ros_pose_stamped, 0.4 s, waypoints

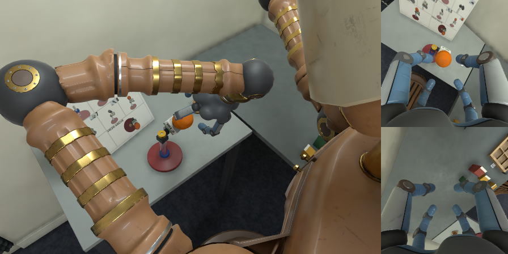R 120 -760 268, 0 0 -100, 31 95 0, 70, tips 0 -45 179, 45 0 179, 0 45 179, -45 0 179. L 444 -139 343, 57 -3 -82, 78 -30 56, 83, tips 0 51 179, 52 0 178, 0 -52 179, -52 0 179. Camera 103 276 973, 39 -45 -80, -75 -66 0
right_pose: {position: {x: 0.1196, y: -0.7603, z: 0.2680}, orientation: {x: 0.156, y: 0.988, z: 0.001, w: 0.001}}
right_gripper: {position: 0.0698}
right_thumb: {thumb_x: 0.0000, thumb_y: -0.0449, thumb_z: 0.1786}
right_index: {index_x: 0.0447, index_y: 0.0003, index_z: 0.1788}
right_middle: {middle_x: 0.0004, middle_y: 0.0445, middle_z: 0.1793}
right_ring: {ring_x: -0.0450, ring_y: -0.0002, ring_z: 0.1792}
left_pose: {position: {x: 0.4437, y: -0.1385, z: 0.3430}, orientation: {x: 0.771, y: 0.560, z: 0.235, w: 0.189}}
left_gripper: {position: 0.0834}
left_thumb: {thumb_x: 0.0000, thumb_y: 0.0515, thumb_z: 0.1788}
left_index: {index_x: 0.0523, index_y: 0.0002, index_z: 0.1783}
left_middle: {middle_x: 0.0001, middle_y: -0.0515, middle_z: 0.1786}
left_ring: {ring_x: -0.0515, ring_y: 0.0002, ring_z: 0.1789}

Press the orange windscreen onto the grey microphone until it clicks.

right_pose: {position: {x: 0.1201, y: -0.7600, z: 0.2680}, orientation: {x: 0.156, y: 0.988, z: 0.001, w: 0.001}}
right_gripper: {position: 0.0700}
right_thumb: {thumb_x: 0.0000, thumb_y: -0.0452, thumb_z: 0.1788}
right_index: {index_x: 0.0444, index_y: 0.0003, index_z: 0.1787}
right_middle: {middle_x: 0.0004, middle_y: 0.0447, middle_z: 0.1792}
right_ring: {ring_x: -0.0447, ring_y: -0.0002, ring_z: 0.1790}
left_pose: {position: {x: 0.4720, y: -0.1402, z: 0.2830}, orientation: {x: 0.771, y: 0.562, z: 0.232, w: 0.189}}
left_gripper: {position: 0.0709}
left_thumb: {thumb_x: 0.0000, thumb_y: 0.0472, thumb_z: 0.1783}
left_index: {index_x: 0.0469, index_y: 0.0002, index_z: 0.1779}
left_middle: {middle_x: 0.0000, middle_y: -0.0462, middle_z: 0.1781}
left_ring: {ring_x: -0.0462, ring_y: 0.0002, ring_z: 0.1783}
